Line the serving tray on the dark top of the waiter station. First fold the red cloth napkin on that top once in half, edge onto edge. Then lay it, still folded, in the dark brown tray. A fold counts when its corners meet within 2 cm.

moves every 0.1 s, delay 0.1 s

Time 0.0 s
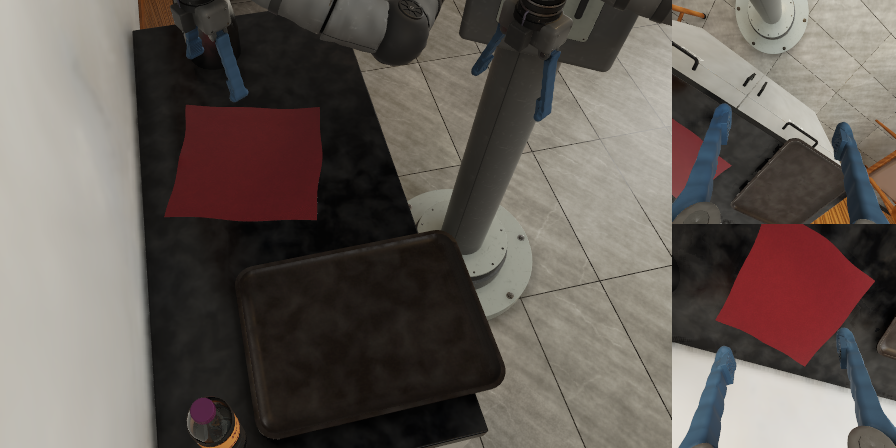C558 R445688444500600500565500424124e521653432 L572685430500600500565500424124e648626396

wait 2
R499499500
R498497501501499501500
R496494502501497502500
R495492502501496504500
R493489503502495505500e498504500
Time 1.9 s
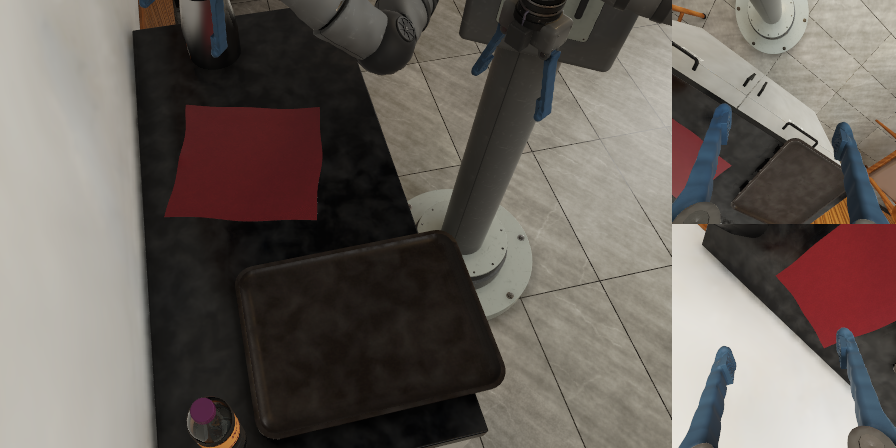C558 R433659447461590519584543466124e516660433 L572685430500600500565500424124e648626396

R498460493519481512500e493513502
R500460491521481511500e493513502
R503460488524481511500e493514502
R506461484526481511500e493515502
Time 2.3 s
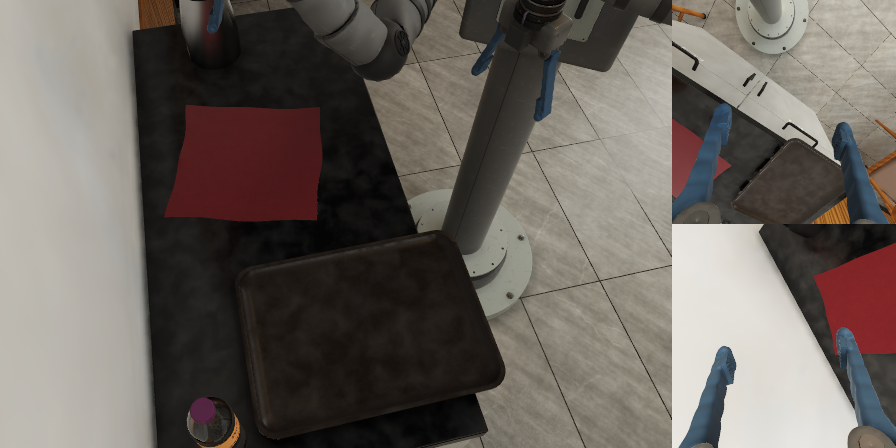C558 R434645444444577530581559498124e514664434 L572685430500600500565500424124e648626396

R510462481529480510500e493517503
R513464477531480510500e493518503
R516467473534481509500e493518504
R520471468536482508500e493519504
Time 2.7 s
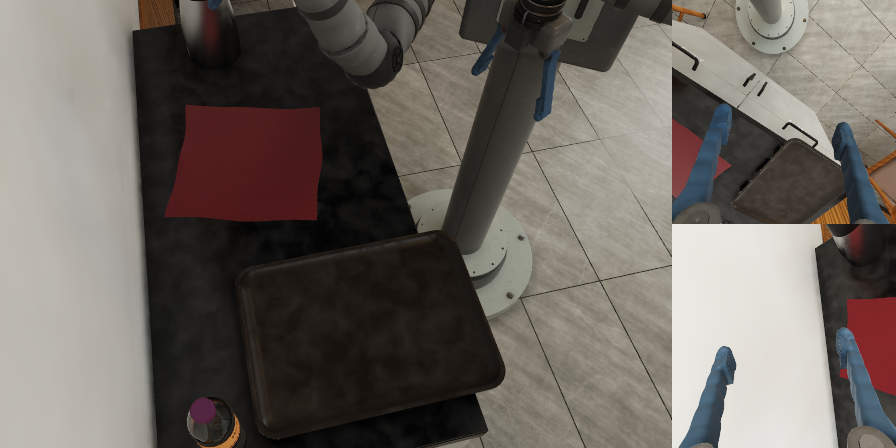C558 R438632436428556541569560539124e512670435 L572685430500600500565500424124e648626396

R523476464539483507500e494520504
R526481461541484507500e493521505
R528488457544486506500e493523506
R531495455546488505500e493524507
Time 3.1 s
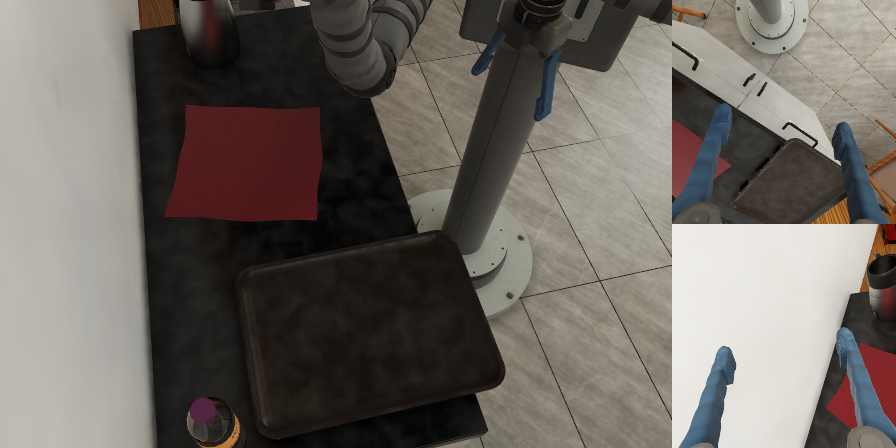C558 R448626422416528547555536576124e510677436 L572685430500600500565500424124e648626396

R531499457547491506500e490523509
R527495471544495508500e480521514
R520485491540499513500e465517523
R515478506537503516500e453512532
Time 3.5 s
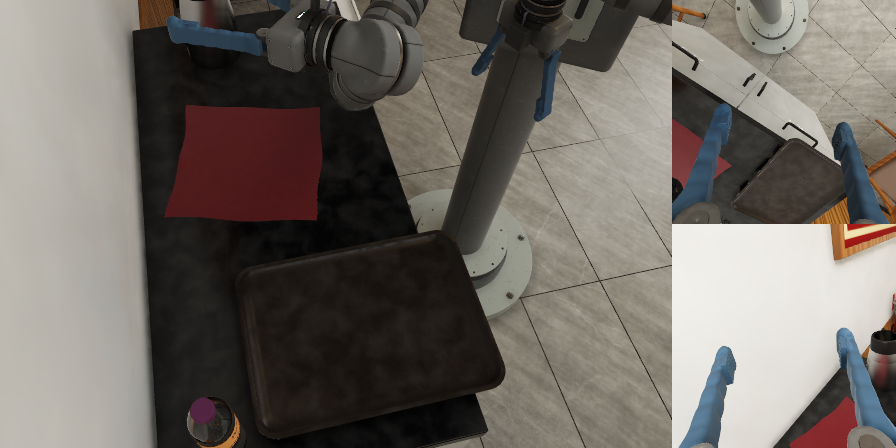C558 R456624413413498548548502588124e504684440 L572685430500600500565500424124e648626396

R514481510537505517500e447509539
R515490508539507517500e446507545
R516503504542509516500e447506550
R514516501544511515500e449504554
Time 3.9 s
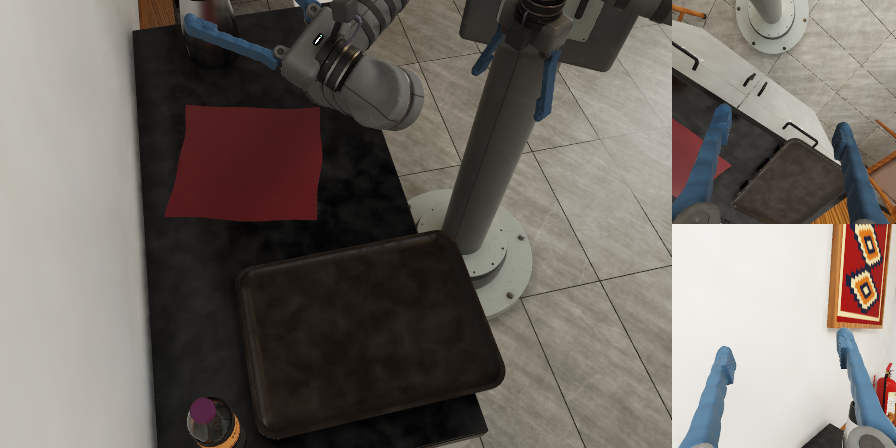C558 R461620415420459544556473578124e486687455 L572685430500600500565500424124e649626396

R512526501547515514500e452502558
R518519507546524519500e457498557
R531498512538534529500e466493549
R546480510529539538500e475489537
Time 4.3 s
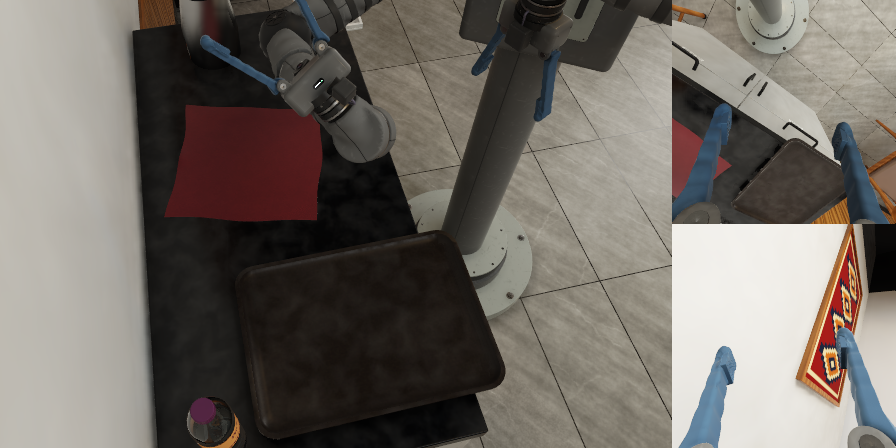C558 R470625418449419529585459533124e471687474 L572685430500600500565500424124e649626396

R556475499523540543500e481487529
R559483486521539544500e484487526
R557497473522539544500e485486526
R551514461523539543500e486487527
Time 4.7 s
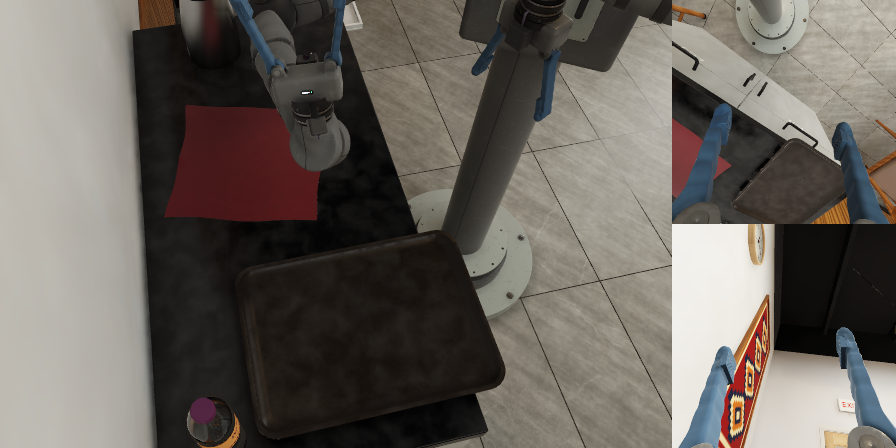C558 R489621412507401515599504484124e465683483 L572685430500600500565500424124e649626396

R541529451524539542500e487487529
R529544445524539542500
R525554444520539546500
R531556452511535552500
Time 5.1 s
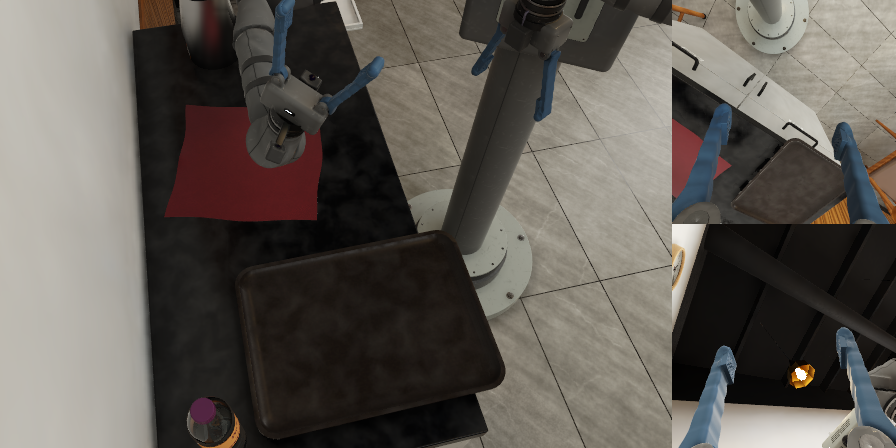C558 R500636395552418477567556451124e461679491 L572685430500600500565500424124e649626396

R537551463501528555500
R535547470494522556500
R525546471490519555500e500482495
R511547469489519553500e500483494
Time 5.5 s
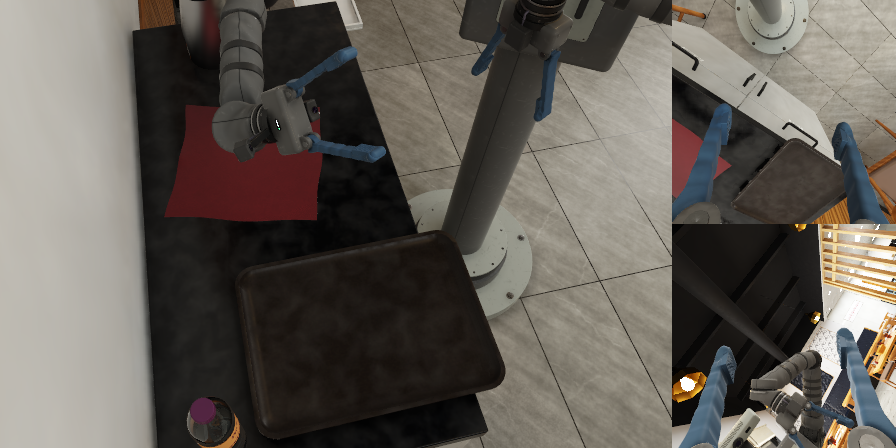C558 R511653384584461462506576435124e460673492 L572685430500600500565500424124e648626396

R497546467488518551500e501484494
R488543469487516550500e501482494
R488537479485509548500
R496533495485498546500
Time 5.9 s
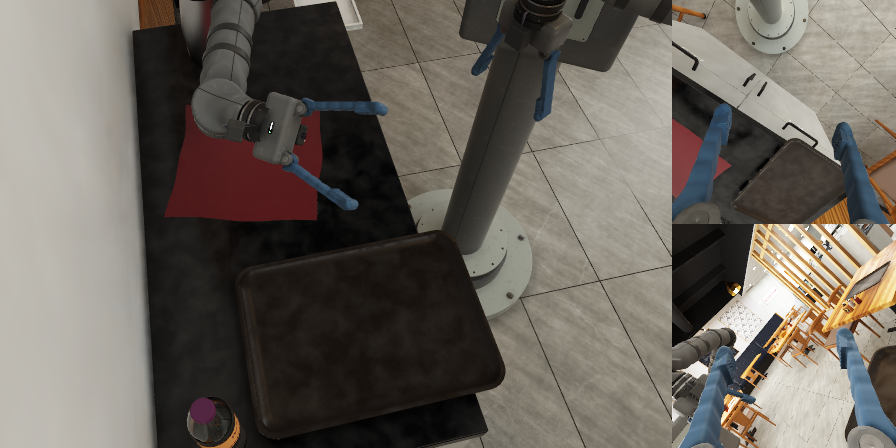C558 R509666375587499451461557428124e461668490 L572685430500600500565500424124e648626396

R504531510487489544500
R504529519490483542500
R499527522492481540500
R490525523494481538500e507467490
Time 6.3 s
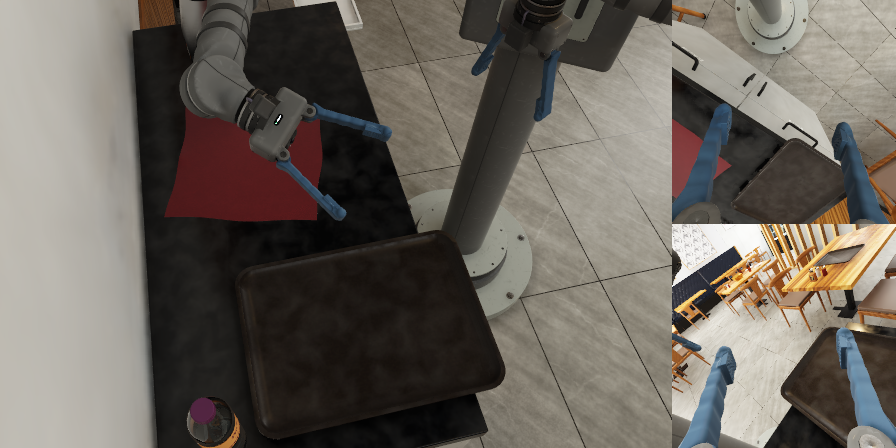C558 R509676380585536462453522415124e462660487 L572685430500600500565500424124e648626396

R483522522497482537500e507467492
R476518521498483535500
R471513520500485533500
R467509519501486531500
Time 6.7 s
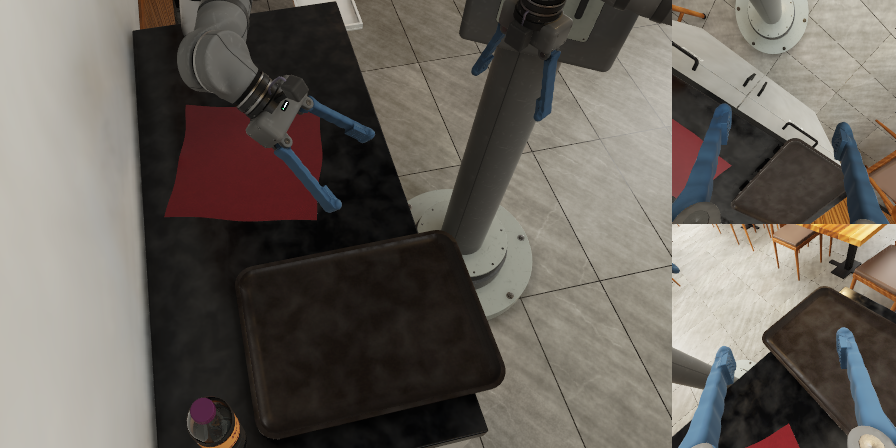C558 R501683388567571477468500405124e464649485 L572685430500600500565500424124e648626396

R466504519502488529500
R464500518503489527500
R463496517504491525500e508477498
R464492516504492523500e508479498
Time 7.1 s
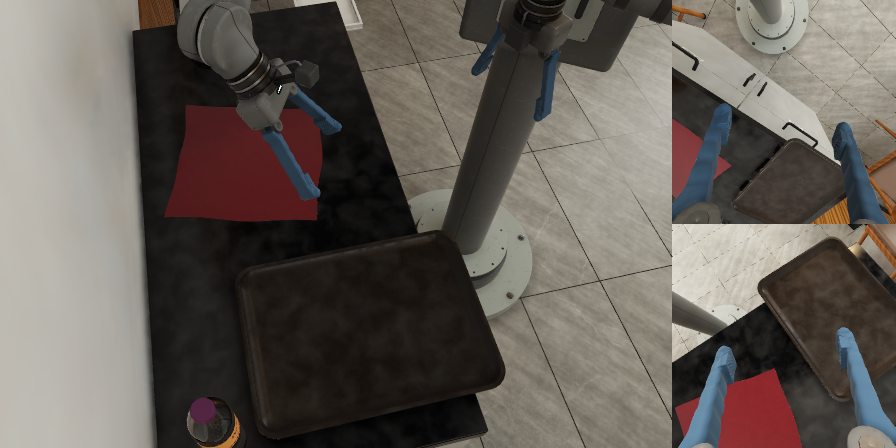C558 R490683393547587485480495402124e467640485 L572685430500600500565500424124e648626396

R465490516505494522500e507480499
R467488516505495520500e507480500
R470487515505496518500e507481500
R473486513504496516500e507483501
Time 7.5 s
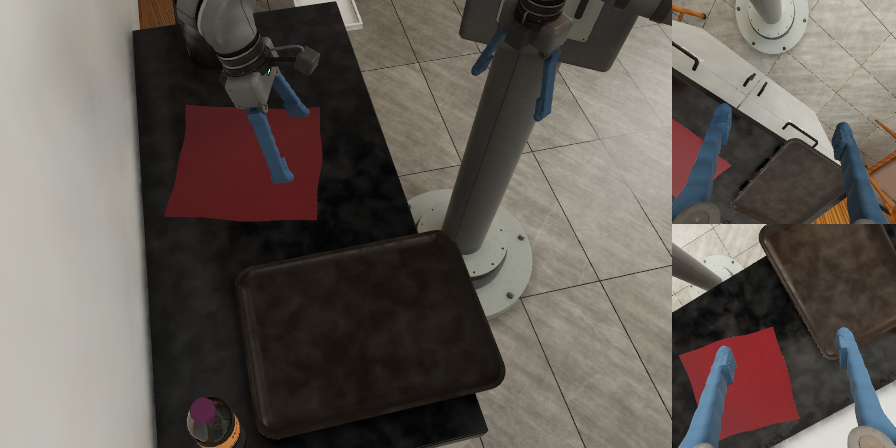C558 R478679399526596492487495401124e469634485 L572685430500600500565500424124e648626396

R475485512504497514500e506485501
R477485512504498513500e506486501
R480486511504499511500e505488501
R483487509503499510500
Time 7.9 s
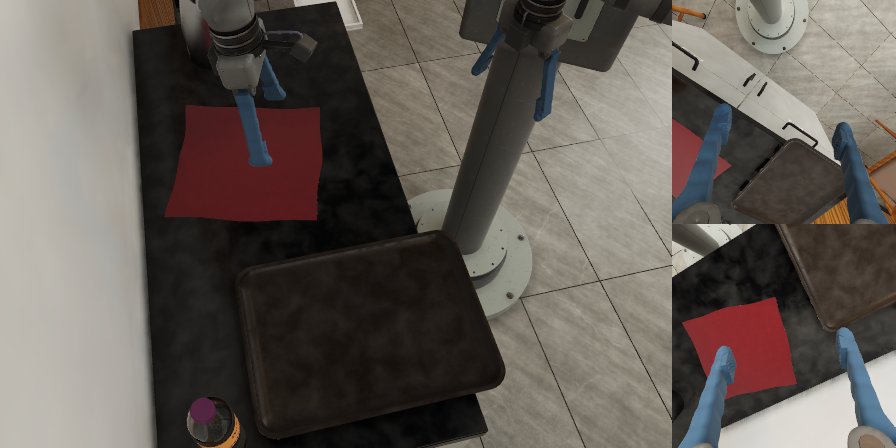C558 R470674403511599497491498400124e471629486 L572685430500600500565500424124e648626396

R486489508503500508500
R488491507502500507500
R490493506502500505500
R493495504501500504500
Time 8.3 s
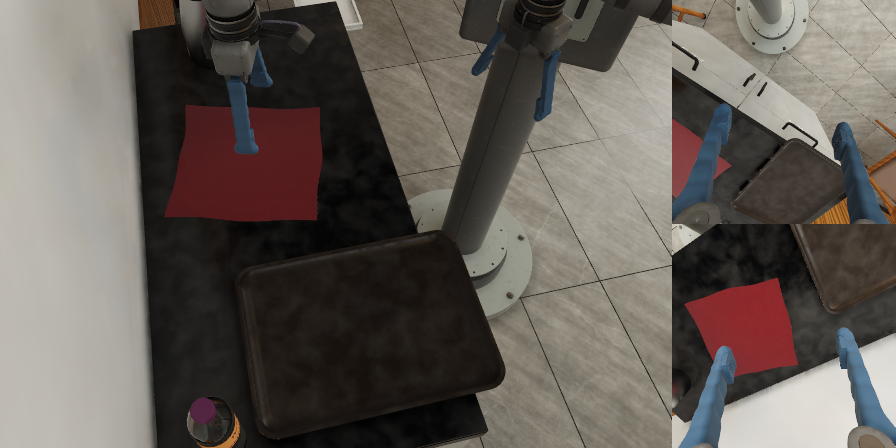C558 R465671405502600499491500400124e472626486 L572685430500600500565500424124e648626396

R496497502
hold
R500499500
hold
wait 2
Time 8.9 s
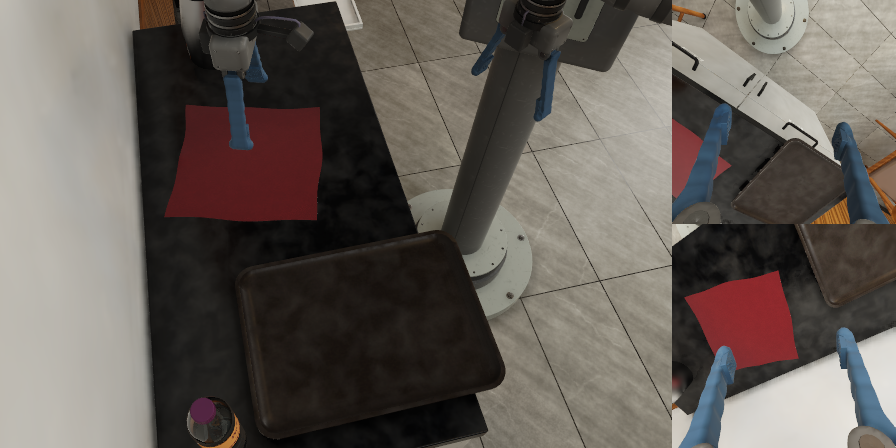C558 R464670406500600500491500400124e472625486 L572685430500600500565500424124e648626396

R488506510500499501492 L475512503504487501492
R475513521500499502484 L450523507508473503484
R464521529500499502500 L430533510511463504500
R462526532500499502476 L424534510511459504484
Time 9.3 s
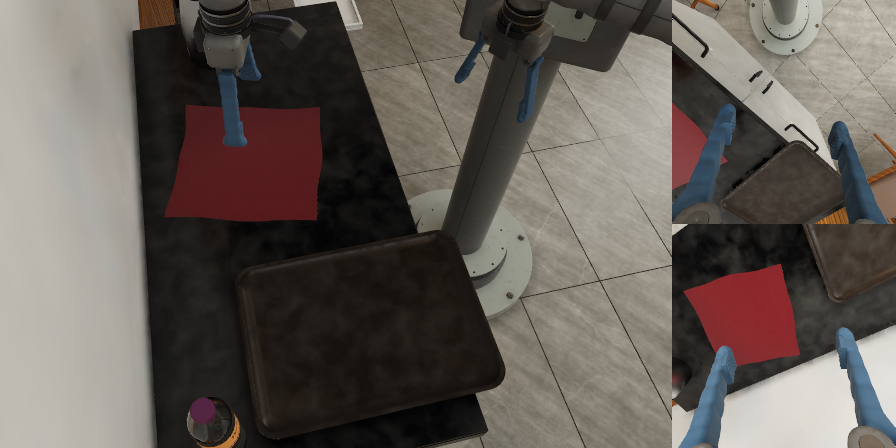C558 R458674411498600500492500400108e469627492 L559691432497600507581507442108e638633395

R464530531500499502500 L424534510512457505500
R464534531500498503491 L424534510512456505492e454549505
R463538531501499503500 L426533510513455506500
R465539530501499503491 L428532510513455506491
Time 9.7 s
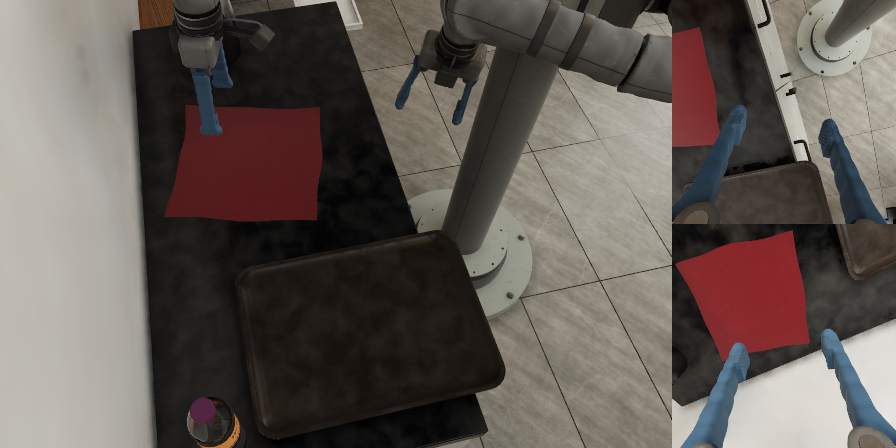C558 R445685422496600500494500400091e463635503 L534702435487598517598515490091e621648397

R467541528501499503500 L431530509512454506500
R468543527500498503491 L434530509512454506491
R470545525500498503500 L438529508512454506500
R472546524 L442528507512455506497e476543516
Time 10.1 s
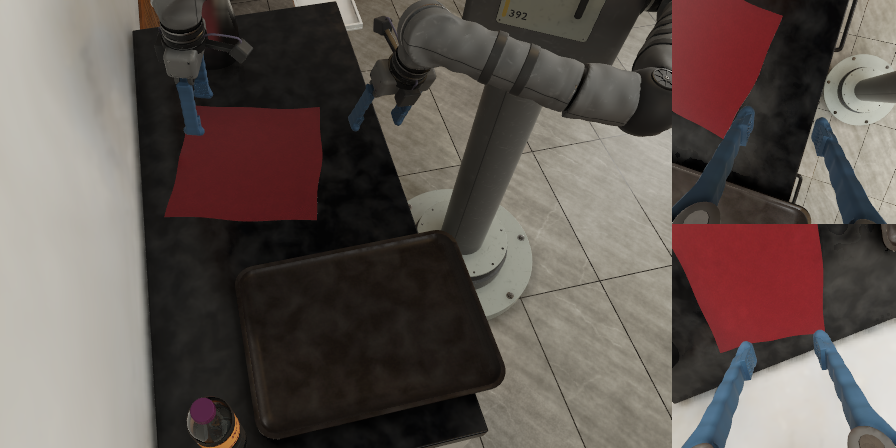C558 R434699431492600500495500400073e459643511 L511713439471594520588518544073e609662402

R475546522500499503500 L447527507512455506500
R477546520500499503500 L451527506512454506500
R479546518500499503500 L456526506512454506500
R481545516500499503497 L460527505512454506500
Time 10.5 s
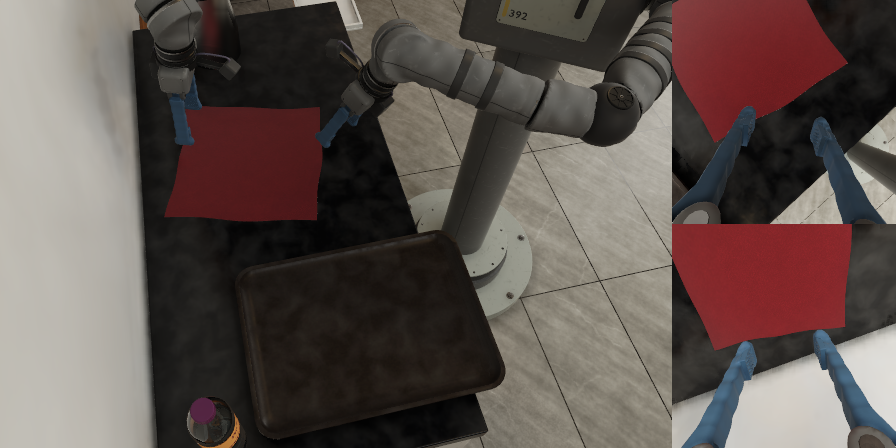C558 R425717439489599501497500400073e457651518 L492723441456589513546511588070e601675409

R483544514500499503500 L466527504512455506500
R486543512500498503500 L471528503511459506500e487525518
R489545510 L477532502508471505500e490521516
R492545507 L482534501
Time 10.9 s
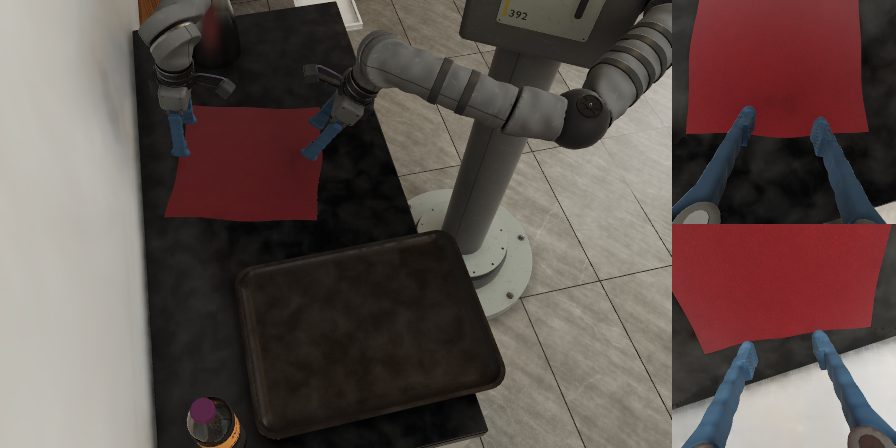C558 R421730442486599501498501400070e457656520 L483732442448586503507501600070e596684415

R495532504 L490526501
R498517502
hold
hold
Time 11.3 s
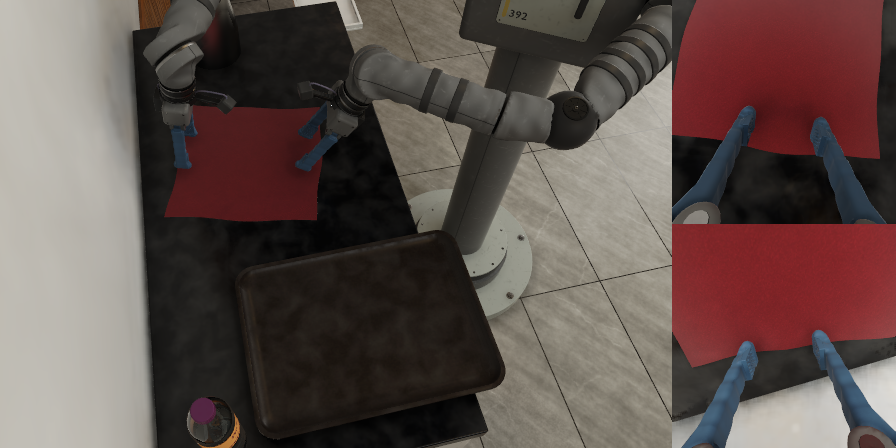C558 R419739444486599501498501400070e456659520 L481738443447585501502500600070e595687417

hold
R500500500 L500501500
R501504500499501500500 L502505499
R501509499 L503509499
R501511499 L503511499
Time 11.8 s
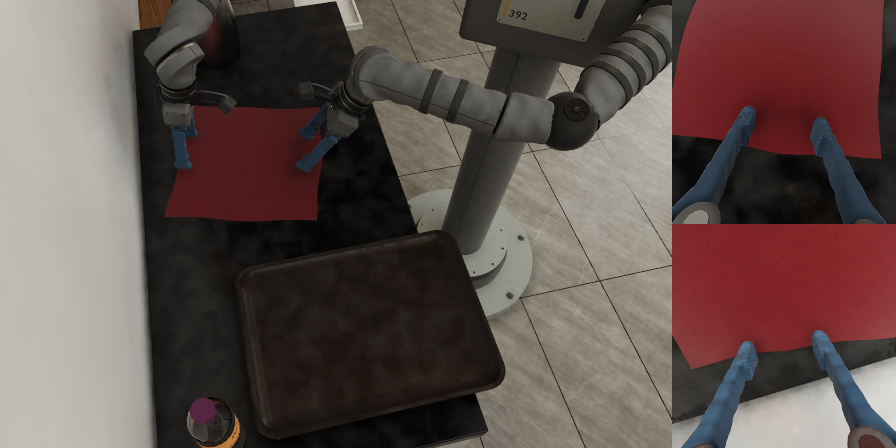C558 R420740444486599500498500400070e456659521 L481740442447585501502500600070e596688417

R501510499 L501510500
R500508500 L499507500
R500505500 L498504499
R499504500 L498503500
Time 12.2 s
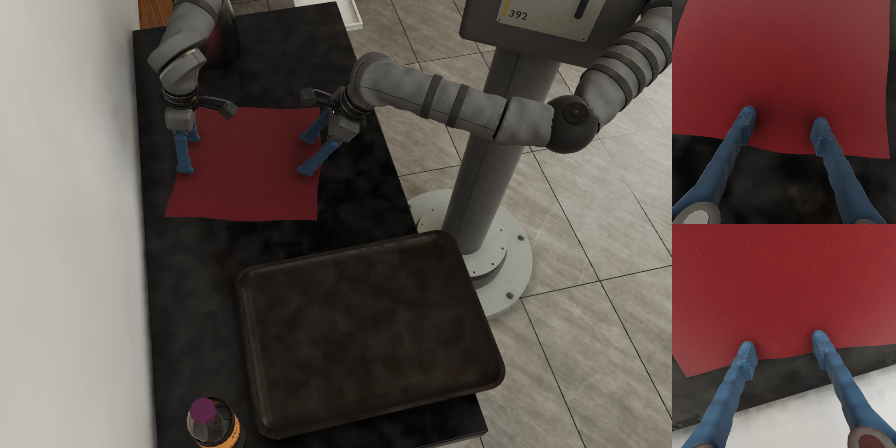C558 R420743443486599500498500400070e456660520 L481742442447585501502500600070e596689417

R499503500
R499503500
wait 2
R499503501500500500494 L499503500500500499493
R499504501500500500490 L499503501500500499490
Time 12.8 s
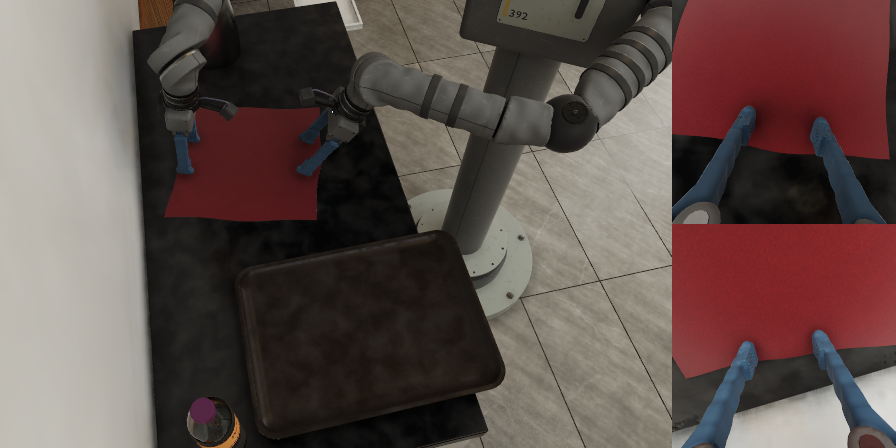C558 R420743443486599500498500400070e456660520 L481742442447585501502500600070e596689418

R499504502
R499504503500500500490 L500503502
R500504503500500500490 L500503502500499500490
R500504503500500500490 L500503502500499500490
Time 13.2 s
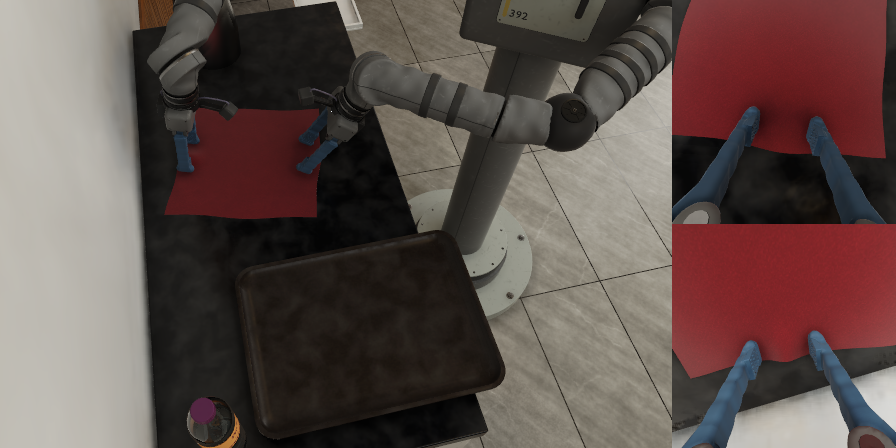C558 R420743444486599500498500400057e456660520 L481742443447585501502500600055e596689418

R500504503500500500490 L500503502500500500490
R499504503500500500490 L500503502500500500490
R499504503500500500490 L499503501500500500494
R500503502500500500490 L499503501500500500490
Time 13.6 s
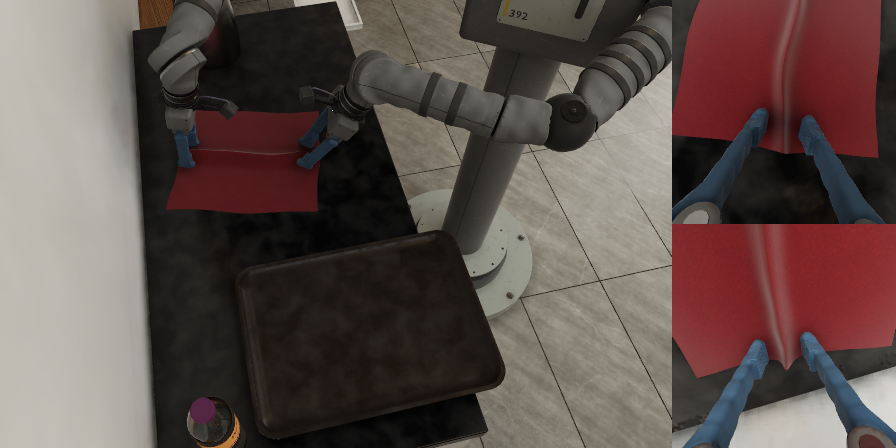C558 R420743444486599500498500400037e456660521 L481742443447585501502500600035e596689418

R500503502500500500490 L499503501500500500490
R500503502500500500490 L500503501500500500490
R500503502 L500503502
R500503502500500500490 L500503502500500499490
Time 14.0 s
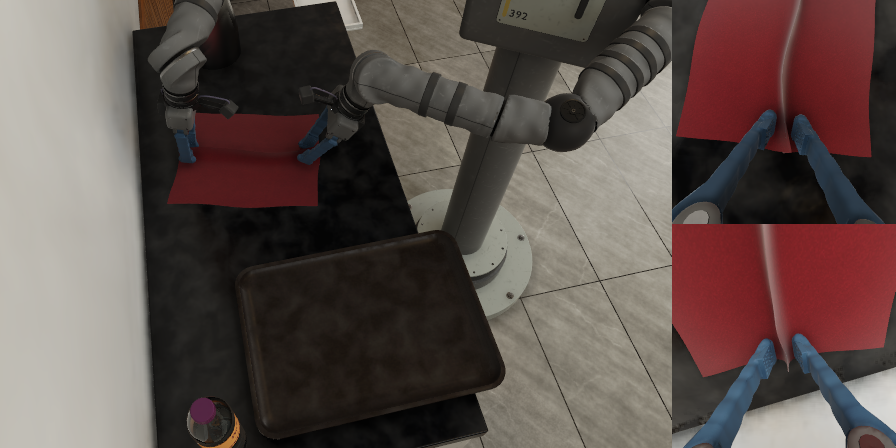C558 R420744445486599500498500400020e456661522 L481742444447585501502500600020e595689418

R499503503
R499503502500500500495 L499502501500500500495
R499503502500500500495 L499503501500500500495
R500503502 L499503502
